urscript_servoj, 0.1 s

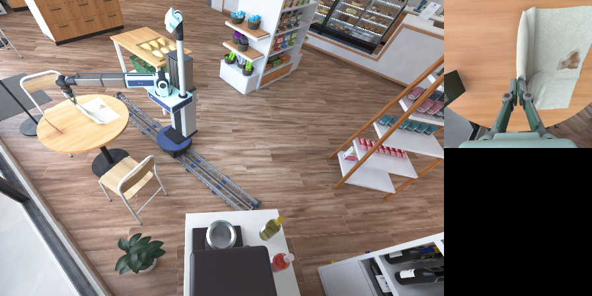R joints 34 94 157 163 0 -94 56, 694 -438 149, 0 0 -100, -100 0 0, 2. Torso joints 586. Base. Camera 1005 1376 1411, -53 -33 -78, -64 76 11
servoj([0.5962, 1.6364, 0.157, 0.163, -0.0047, -1.6381, 0.9758])
rq_move(250)
set_torso([0.586])
set_base([0.000, 0.000, 0.0000])

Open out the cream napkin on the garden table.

servoj([0.5951, 1.6366, 0.157, 0.163, -0.0019, -1.6340, 0.9763])
rq_move(255)
